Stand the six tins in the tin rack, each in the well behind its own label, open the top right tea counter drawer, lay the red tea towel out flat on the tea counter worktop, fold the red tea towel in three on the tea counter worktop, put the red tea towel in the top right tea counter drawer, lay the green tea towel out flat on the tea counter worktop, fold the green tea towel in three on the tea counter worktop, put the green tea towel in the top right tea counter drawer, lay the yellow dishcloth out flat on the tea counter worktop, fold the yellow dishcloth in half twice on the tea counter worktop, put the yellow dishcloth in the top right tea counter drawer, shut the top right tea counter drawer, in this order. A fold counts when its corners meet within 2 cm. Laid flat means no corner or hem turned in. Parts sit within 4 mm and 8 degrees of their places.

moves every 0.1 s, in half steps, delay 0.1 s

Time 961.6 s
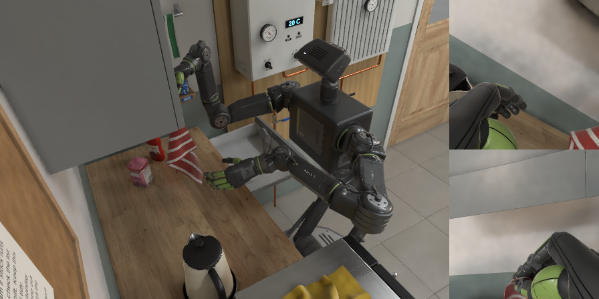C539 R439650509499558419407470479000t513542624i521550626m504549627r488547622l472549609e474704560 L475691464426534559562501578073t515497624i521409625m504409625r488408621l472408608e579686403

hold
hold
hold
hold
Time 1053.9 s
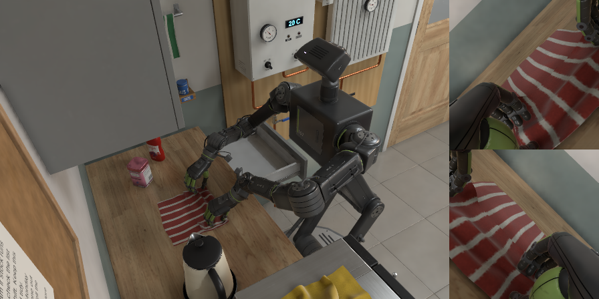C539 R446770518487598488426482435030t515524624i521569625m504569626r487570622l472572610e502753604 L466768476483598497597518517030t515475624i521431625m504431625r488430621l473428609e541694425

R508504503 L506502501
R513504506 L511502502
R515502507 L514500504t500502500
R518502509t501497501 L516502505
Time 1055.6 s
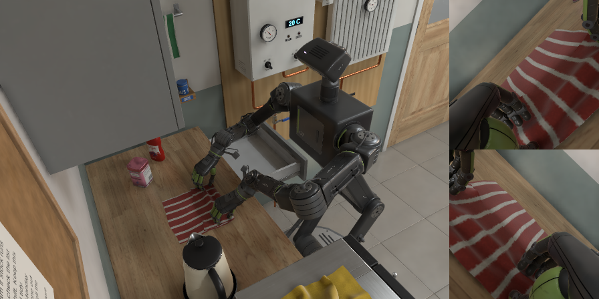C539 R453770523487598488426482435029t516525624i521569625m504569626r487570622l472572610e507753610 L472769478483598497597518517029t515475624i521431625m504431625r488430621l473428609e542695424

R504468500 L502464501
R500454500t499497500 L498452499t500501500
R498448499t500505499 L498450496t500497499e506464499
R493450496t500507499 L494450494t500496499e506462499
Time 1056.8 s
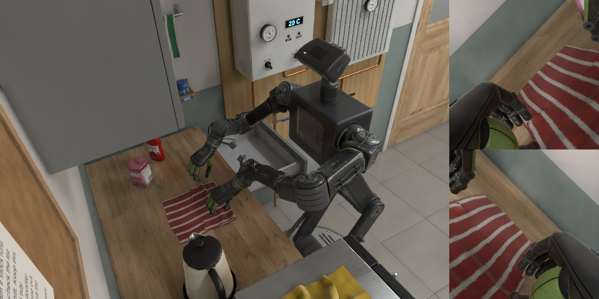C539 R451756521487598488427482435031t515524624i521569625m504569626r487570622l472572610e499749605 L470754477483598497597517517029t515475624i521431625m504431625r488430621l472428609e544685423

R515486460499478502500 L469498474501516494500m500501500
R517488458498478503500 L469498474500516493500t500499500r500501500l500501500
R518492459498478503500 L469498478500516493500t500495499i500503500m500501500e496484507
R521494459498478503500 L469496481500516493500t500499500i500501500l500501500
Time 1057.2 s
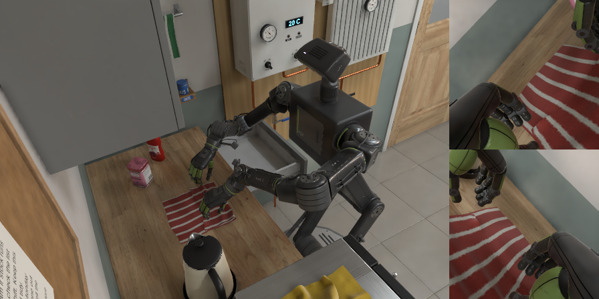C539 R454754513487598485438480424031t515524624i521569625m504569626r487570622l472572610e496748601 L463755472489599499599512505028t515474624i521432625m504432625r488431621l472429609e544683423

R522496457497476501500 L469496481500516496500m500501500
R523498455497476501500 L469498481501514494500t500501500i500501500r500501500l500501500
R525498449497478501500 L469498481500514493500i500501500m500501500
R527500449497478501500 L468498483499516494500l500501500
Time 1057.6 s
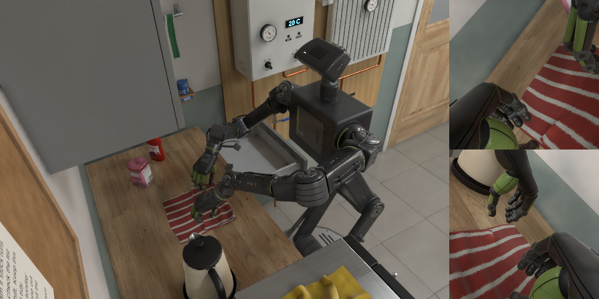C539 R459754503489598481453479415031t515524624i521569625m504569626r487570622l472572610e494748595 L455754468494600500600506494025t515473624i521433625m504432625r488432621l472430609e542682426

R527500449497478501500 L468498483499516494500t500495499i500502499
R527500449499478502500 L470498484501516494500t500501500i499500500
R529502450499478502500 L469500485500516496500t500497500i500502500m500501500
R528502451496478502500 L469502485499516497500t500502501i500499501
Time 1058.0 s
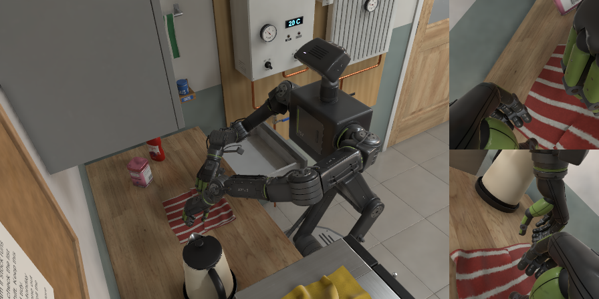C539 R464754492492597479467477408031t515524624i521569625m504569626r487570622l472572610e492748587 L448755464499600501598502482023t515472624i521434625m504433625r488433621l472431609e539686428

R527502453496478502500 L468506487499516497500
R525504457497476501500 L466512486500518500500
R523506460497476501500 L467520489499518502500
R519508465497480501500 L470524488499516502500
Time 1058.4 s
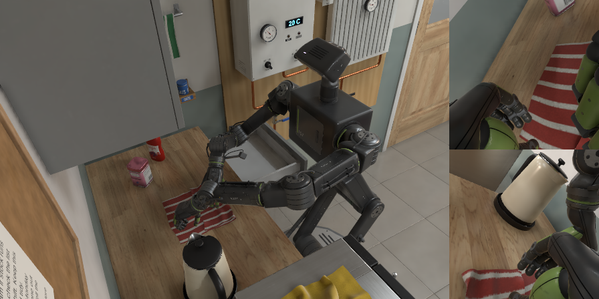C539 R469756482496597476484475404031t515524624i521569625m504569626r487570622l472572610e491748580 L440757461500600501595500470024t515473624i521434626m504434625r488433621l472431609e534695433

R517516468497486501500 L476528492499516502500
R516526475500492500500 L483530494499516502500
R514544478500496500500 L489536495501512503500
R511554483 L495538497501508503500
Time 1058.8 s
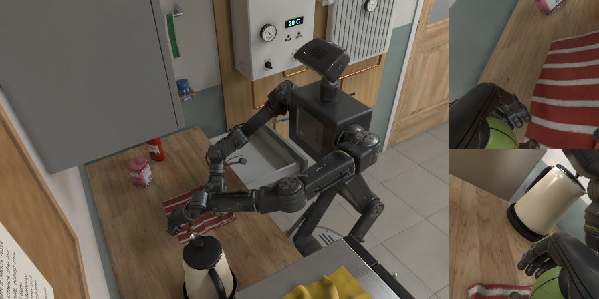C539 R472760475498597475493475404031t515524624i521569625m504569626r487570622l472572610e493750576 L435763460499600501591501459024t515473625i521434626m504434625r488433621l472431609e530704440

R508538491 L499524497
hold
R502498501
hold
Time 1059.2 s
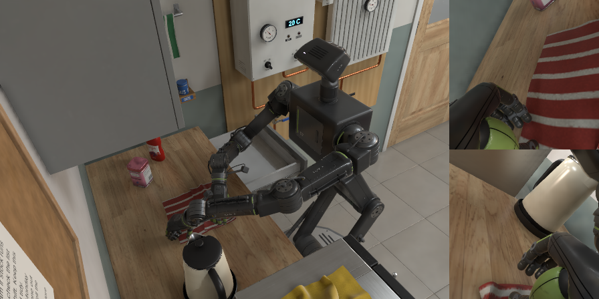C539 R473767473498597475493474404031t515524624i521569625m504569626r487570622l472572610e495751576 L434768459499600501590502457024t515473625i521434626m504434625r488433621l472431609e530707442

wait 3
R500498500
L503498502
hold
hold
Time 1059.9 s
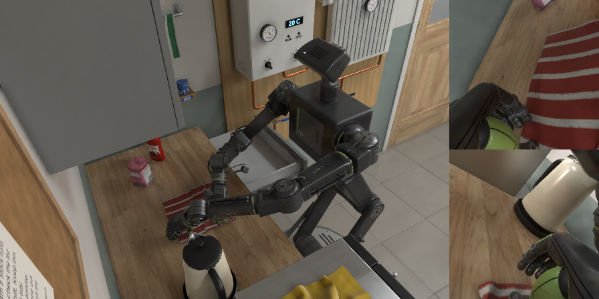C539 R473767473498597475493474404031t515524624i521569625m504569626r487570622l472572610e495751576 L434768459499600501590502457024t515473625i521434626m504434625r488433621l472431609e529707442

hold
R502500501 L504500500
R503506499 L504504500
R503508499 L504506500
R503506499 L505504503
R503504499
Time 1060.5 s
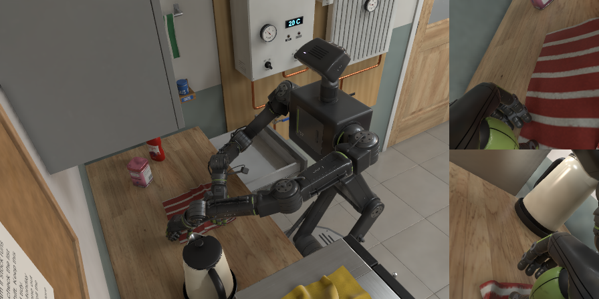C539 R473769473498597475493475404031t515524624i521569625m504569626r487570622l472572610e495752576 L434769459498600501590502457024t515473624i521434626m504434625r488433621l472431609e529707443

R503504499 L504502500
R501502498 Li500499499
R501502498
R501504498
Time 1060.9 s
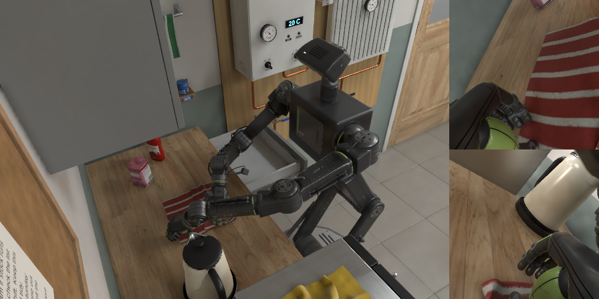C539 R473770473498597475493474404030t515524624i521569625m504569626r487570622l472572610e495752576 L434769459498600501590502457024t515473624i521434625m504434625r488433621l472431609e529708443

Lt499501500
R504504500
R508504503
R511504505t501499500
R513504506
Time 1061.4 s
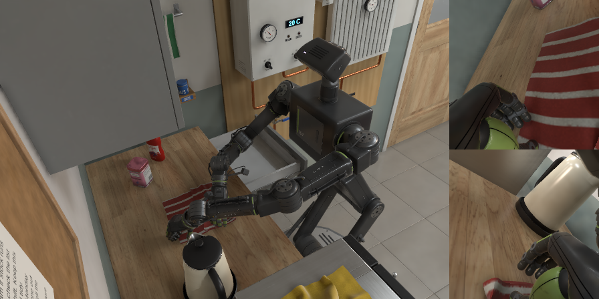C539 R474770473498597474493474404029t514526624i521569625m504569626r487570622l472572610e496752576 L434770459499600501590502457024t515473624i521433625m504434625r488433621l472431609e529708443

R513506506t502498501
R511506505t502497501
R513506506
R513506506t502495501
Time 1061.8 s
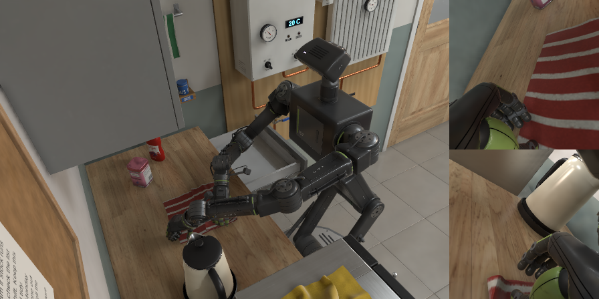C539 R475770473497597474493474404027t514527624i521569625m504569626r487570622l472572610e497753577 L434770459499600501590502457024t515473624i521433625m504434625r488433621l472431609e529708443

R513506506t503494501
R515506507t503493501
R513506506t503492502
hold
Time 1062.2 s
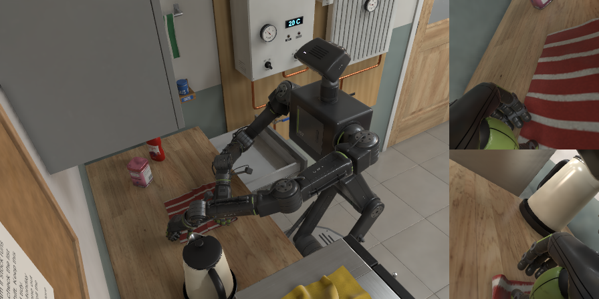C539 R477770474497597474493474404027t514527624i521569625m504569626r487570622l472572610e497754578 L434770459499600501590502457024t515473624i521433625m504434625r488433621l472431609e529708443

R506506501t504492502
Rt504491501
Rt504490501
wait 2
Rt504491501
R501488503t504490501
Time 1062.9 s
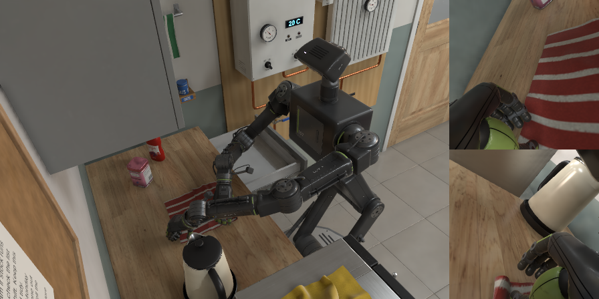C539 R478770474497597474493474404029t515525624i521569625m504569626r487570622l472572610e497754578 L434770459499600501590502457024t515473624i521433625m504434625r488433621l472431609e529708443

R500464504503500499500t504490502
R488450516504502498500t500502500i500499500m500499500r500494500l500494500
R466452535507504497500t498515497i500496499m500497499
R443462549510504499500t497508499i500499500m500498500
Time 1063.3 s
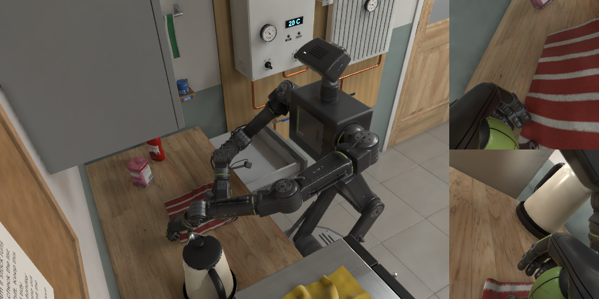C539 R474762478498597478492478403030t517523624i521568625m504568625r487566622l472568610e493750579 L434770459499600501590502457024t515473624i521433625m504434625r488433621l472431609e529708443

R433476555510504499500t499511498i500496499m500497499r501500500l500501500
R429486553510504499500t499499500i500501500m501500500r500504500l500504500
R429492545508504498500t499497501i500501501m500501501
R429496538508504498500t499496501m500501500r500502500
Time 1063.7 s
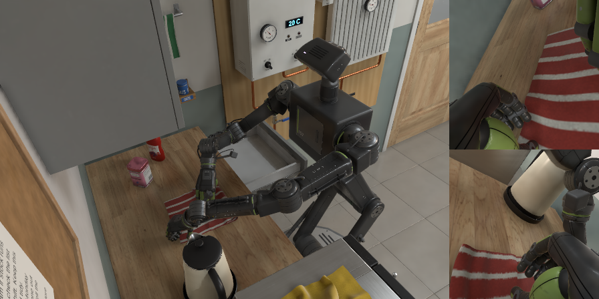C539 R459758490499599484489484402024t515528624i521567625m504567625r487568622l473570610e488743584 L434770459499600501590502457025t515473624i521433625m504434625r488433621l472431609e529708443

R426498536508504498500m500501500
R423498532507506500500i500499500m500499500r500499500l500499500
R420500530509506501500m500499500
R422500527509504501500t500501500
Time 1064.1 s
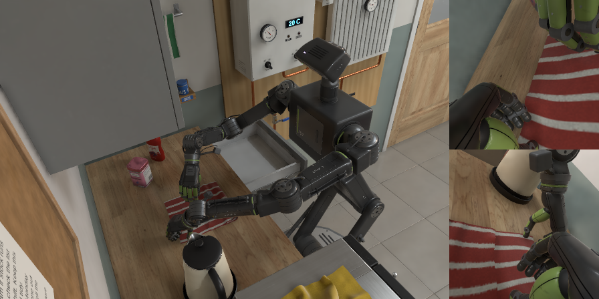C539 R442759497499600491485491402026t515526624i521567626m504567625r488568622l473570610e483737584 L434770459499600501590502457025t515473624i521433625m504434625r488433621l472431609e529708443

R424498523507504500500
R428502521507506500500
R433508517507506500500
R439522514507504500500
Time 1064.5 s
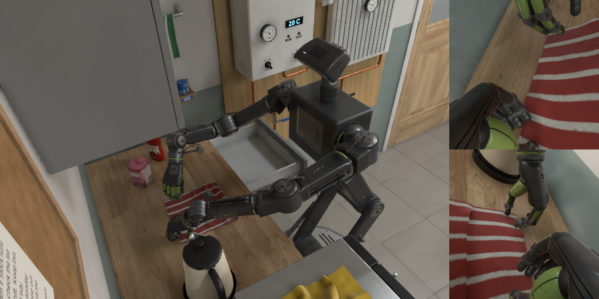C539 R425760502500600496481496402025t515527624i521567626m504566625r487567622l473569610e479730579 L434770459499600501590502457025t515473624i521433625m504434625r488433621l472431609e529707443

R443544512507504500500
R456548506506502501500
R480526502 Lt500499500
R497504501
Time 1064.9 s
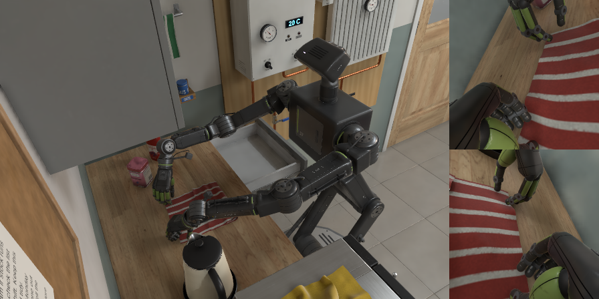C539 R416768504501600500480500402025t515527624i521567626m504566625r487567622l473569610e478727572 L434770459499600501590502457025t515473624i521433625m504434625r488433621l472431609e529707443

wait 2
Lt500500501
hold
R504498498
hold
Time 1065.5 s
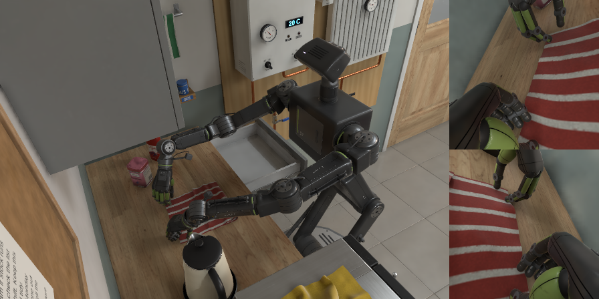C539 R416768505500600500480500402025t515527624i521567626m504566625r487567622l473569610e478727572 L434769459499600501590502457024t515473625i521433625m504434625r488433621l472431609e529707443

hold
hold
R501500498 Lt500500499
R499506494 L504504500498500499500
R500510493 L504504500499500497500
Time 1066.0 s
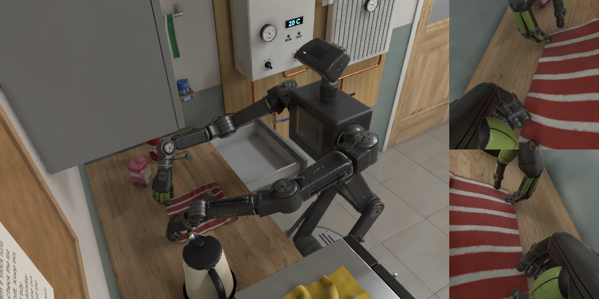C539 R416769504500600500480500402025t515527624i521567626m504566625r487567622l473569610e478727571 L434769459499600501590501457024t515473625i521433625m504434625r488433621l472431609e529707443

R500512496
R502512501 Li500501501m500499500
R504508500 L506504501
R504508500
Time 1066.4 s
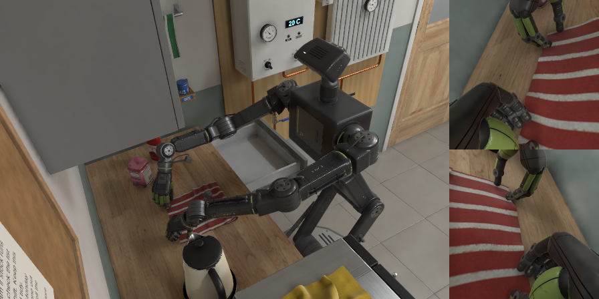C539 R415771503500600500480500402025t515527624i521567626m504566625r487567622l473569610e478727570 L434770459500600501590500457024t515473624i521434625m504434625r488433621l472431609e529707444

hold
L506506499
Ri500499500 Li501499500
R503510502
L504508500
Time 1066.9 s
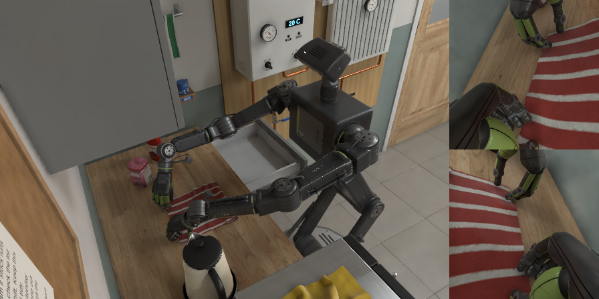C539 R415771503500600500480500402024t515527624i521566626m504566625r487567622l473569610e478727570 L434770459499600501590501457024t515473624i521434625m504433625r488433621l472431609e529708444

Li500499500
R504508500 L504506500
Ri501500499 Li500498500
hold
Rt501500501i501500500 Lt499500501m500500501
Lr500503500l500503500
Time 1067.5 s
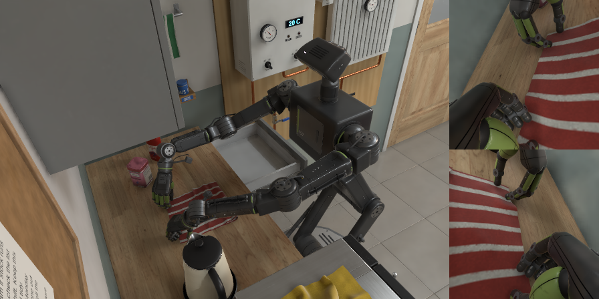C539 R415771503500600500480500402024t515527625i522566625m504566625r487567622l473569610e478727570 L434770459500600501590501457024t515473625i521433625m504433625r488433621l472431609e529708444

Ri499500500 Lt500495499i500502500m500501500r500506500l500505500
Ri499500500 Lt501490497i499506499m500503499l500506500
R503508502501500498500 Lt501493498i500504499m500502499r500504500
R504508500504500498500 L504506498499502497500t500499500i500501500
R503508499506500499500t500504499r500494500l500494500 L506504499498500496500t500498500i500501500m500501500
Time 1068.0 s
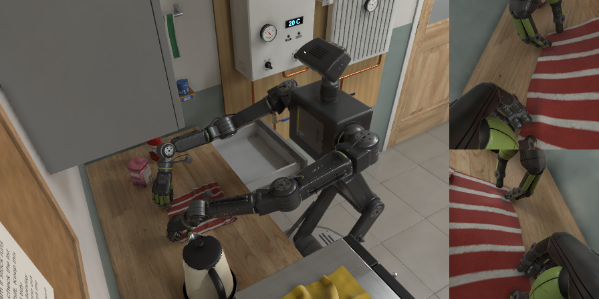C539 R415771503500600501480501402024t515528625i521566625m504566625r487567622l473569610e478726569 L433770459500600501590500457014t516465623i521437624m504436624r488439621l472437609e528708445

Rt501511497i500496499m500498499 L504504500498500496500t501492498i500504499m500502500
Rt501517495i500493498m500496499 Lt501491497i500505499m500503500r500501500l500501500
Rt501514495 Lt500496499i500502500m500501500
R505506503t502515494i500492498m500496499 L507504500t500496499i500503500m500501500r500502500l500502500
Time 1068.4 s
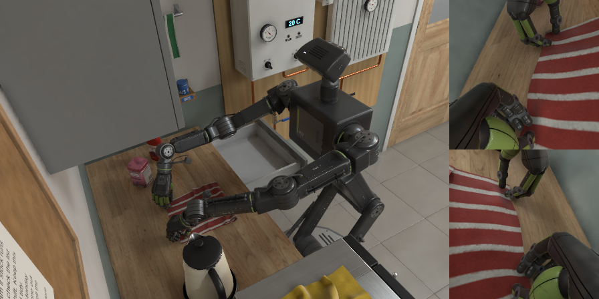C539 R415772503501600502480502402007t516540621i521561624m504563624r487562622l473564610e478726568 L433770459502600500590498457003t516459621i521441623m504439624r488440621l472438609e527708447

R505506503t502515494i499491498m500495499r500499500l500499500 Lt499511503i500495502m500497502r500496500l500497500
R503496499500500500500t501510496r500498500l500498500 L504498500500500500500t499511503i500494502
Rt501508497i500492498m500497500r500497500l500497500 Lt499510503i500493503m500496503
R502498501t501508497i500491497m500497500r500497500l500497500
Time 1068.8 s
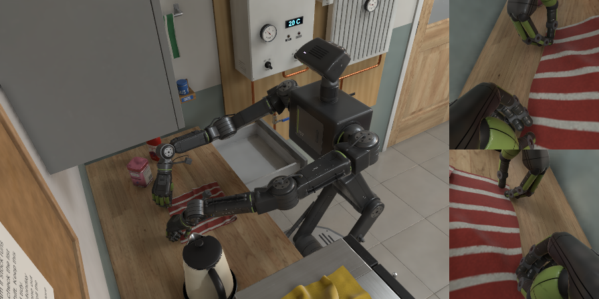C539 R415772503501600502480502402000t516550618i520559624m504558623r488560622l473562610e478726568 L433770459501600500590499457014t515467624i521439625m504438625r488437621l472436609e527708447

Ri500490497r500497500l500497500 Li500496502
Rt502509496i499489497m500497499r500497500l500497500 Li500496501
R504496500t499483506i500501502m500503502r500502500l500502500
R503488499i500502502
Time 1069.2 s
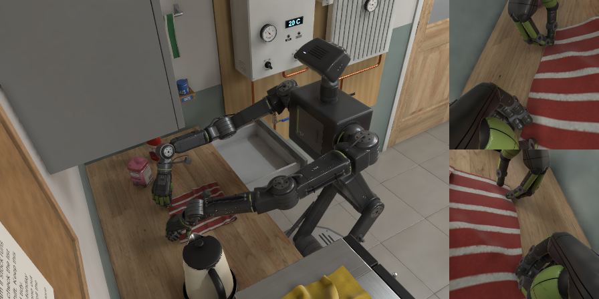C539 R415772503501600502480502402000t516550619i521558624m504556623r488556622l473559610e478726568 L433769459501600500590499457018t515470624i521437626m504437626r488436621l472435609e527707447

R502478501t499483504i500506501m500507502r500506500l500506500 Li500497500m499498500
R503478499502500501500
R504486500504500500500t500494500i500504499m500505500r500505500l500505500
R506492499507500500500t500494500i500504499m500505500r500505500l500505500
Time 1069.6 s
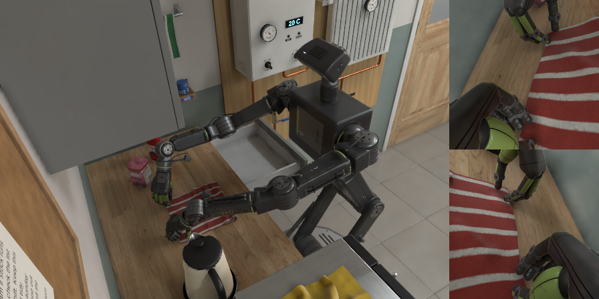C539 R415768503500600503480503402016t515532624i521563626m504563625r487562622l473565610e478725569 L433769459501600500590499457018t515470624i521436626m503437625r488436621l472435609e527707447

R506494499508500498500r500504500 Lm500499500
hold
Li501498500m501499500
hold
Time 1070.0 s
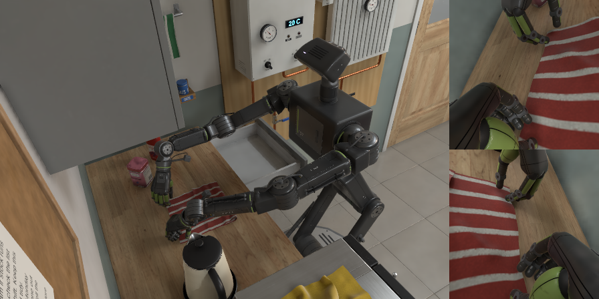C539 R415768503501600507480507402025t515527624i521566625m504567625r487567622l473569610e477723567 L433770459501600500590499457018t515470624i521436625m504436625r488436621l472435609e527707447

hold
Li500499501m500500501
hold
Lt500499500r500503500l500502500
R503504502494500501500 L507502500502500501500t501489498i500504499m500502499r500506500l500505500
R504510505489500503500 L507502500502500504500t502481494i499509497m500505498
R505514508489500503500 L507502500t502482494i499510497m500505498
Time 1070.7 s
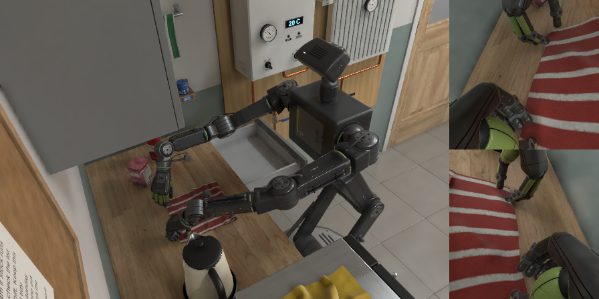C539 R415769503501600505480505402025t515527624i521566625m504567625r487567622l473569610e478726569 L433770459500600501590500457010t516464624i521439625m504438625r488440621l472439609e528708445

R506514506489502503500 L507502500501500503500t500493498i500504499r500502500l501502500
R505512503 L506500501501500503500t498514504i501494502m500497502r500496500l501496500
R504496500500500500500 L504496500500500500500t499514504i501493502
R504494498t500500501 L504498500i500493503l500496500
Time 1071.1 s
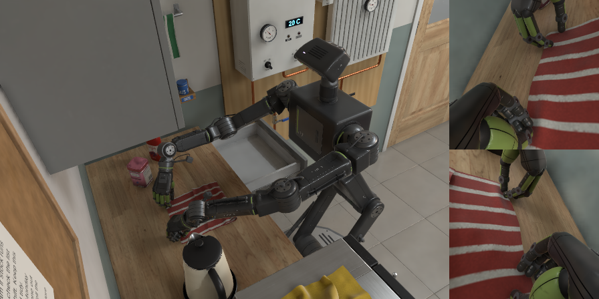C539 R416771504500600498479498402025t515527624i521566625m504567625r487567622l473569610e479729572 L433770460499600501590502457004t515461623i521442624m504441624r488440621l473438609e529708444

Lt500506501i500495502
Li500496501m500498501
Lt500503501
hold
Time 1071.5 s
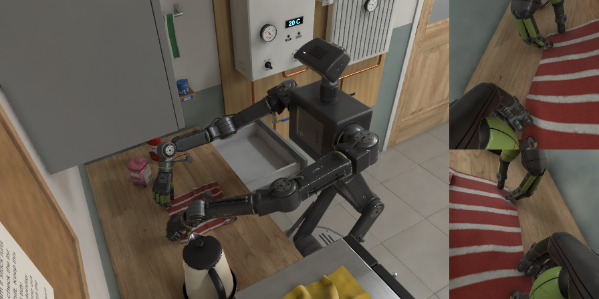C539 R416771504500600499479499402025t515527625i521566625m504567625r487567622l473569610e479728571 L433770460499600501590501456015t515468624i521438626m504439625r488438621l473436609e529708444

L506494499
L506484499i500496500m499497500r500499500l500499500
L506480499t500504500i500496500m500497500r500497500l500498500
L507484500501500503500t500500499i500501500m500500499r500499500l500499500
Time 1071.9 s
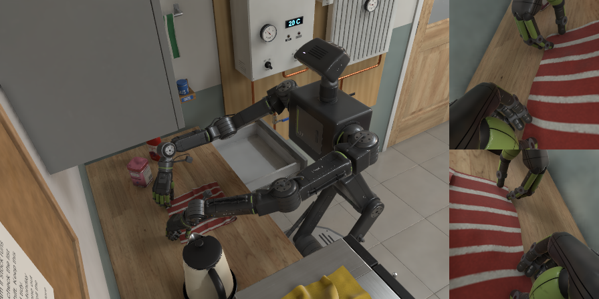C539 R416771504500600499479499402025t515527625i521566625m504567625r487567622l473569610e479728571 L433768459499600501590501456020t515470625i521434626m504436626r488437621l473435609e529707443

L510492499t500504500i500498500m500496500r500495500l500495500
L510496499501500503500t500503500
L508498498i500498499m500497500
hold
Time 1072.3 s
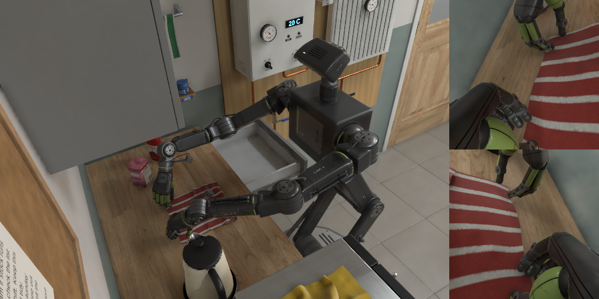C539 R416771504500600499479499402025t515527625i521566625m504567625r487567622l473569610e479728571 L434767459497600501590503457026t515473625i521433626m504433625r488432621l473430609e530706440

hold
hold
R504494500 L506500501t500503500i500498500m500497500r500498500l500498500
R504492500499500502500t500497500i500504501m500503500r500503500l500503500 L506502501
R506492499 L506504501499500502500t500502500l500498500
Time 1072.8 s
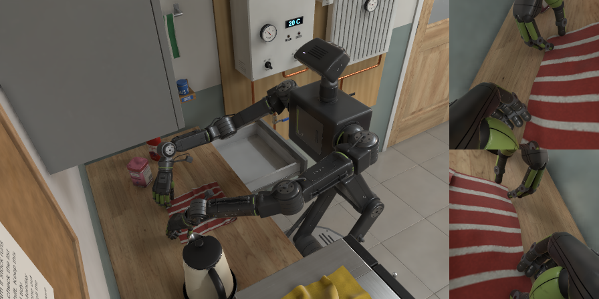C539 R416770504500600499479499402027t515526625i521567625m504568625r487568622l473570610e479728572 L434768459498600501590503457030t515476625i521431625m504431625r488430621l473429609e531707440

R505496496 L504504500
R505500496 L506504499
hold
R504500500 L504500500
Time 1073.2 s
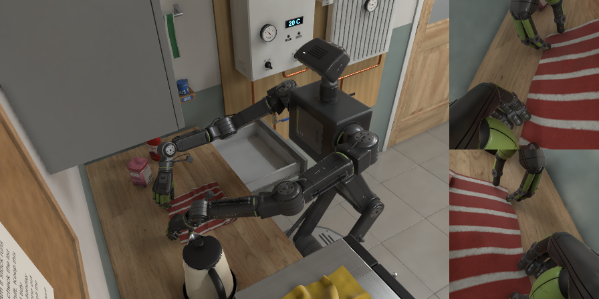C539 R416771503499600499479499402031t515524625i521570626m504570625r487570622l473572610e479729571 L434769459497600501590503456031t515476625i521431625m504430625r488430621l472428609e531707440

hold
hold
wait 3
R503500499 L504500500
R503504499 L504502500
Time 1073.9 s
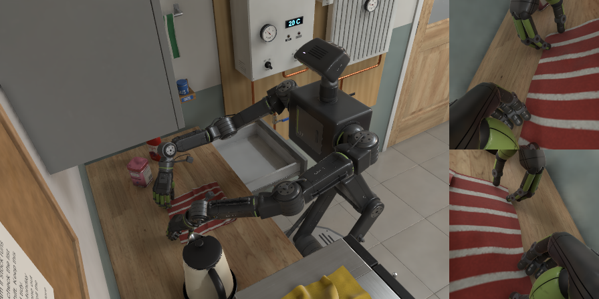C539 R416771503499600499479499402031t515524625i521570626m504570625r487570622l473572610e479729571 L434769459497600501590503456031t515476625i521431625m504430625r488430621l472428609e531708440

R503506499 L504504500
R504508500 L504506500
R504510500 L504508500
hold
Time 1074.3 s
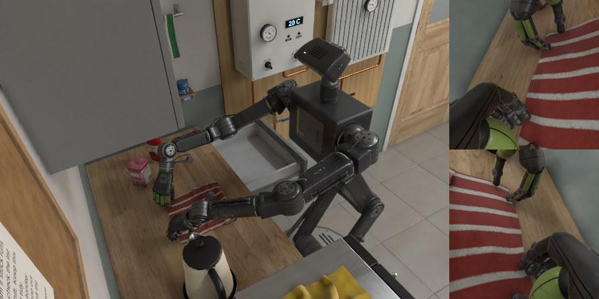C539 R416771503499600499479499402032t514524625i521570626m504570625r487570622l473572610e479729571 L434769459497600501590503457031t514476624i521431625m504430625r488430621l472428609e530708441

Rt501500500 Lt501501500
R503510499
Rt502500500
Lt502501500
R504510500498500499500
